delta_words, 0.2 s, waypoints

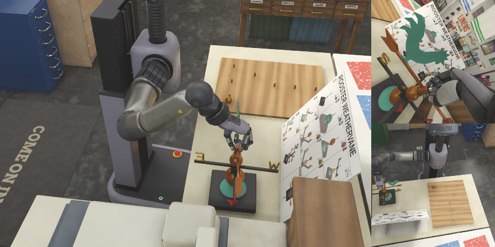R 135 792 771, 5 99 -13, 100 -6 -4, 9, tips 13 28 104, 21 52 105, 5 48 105, -8 36 47. Base. Camera 1799, -1 67 74, 100 1 0

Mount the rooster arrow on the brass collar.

R up 1 close 9t500501500i500499500m500499500r499500500 B500500500
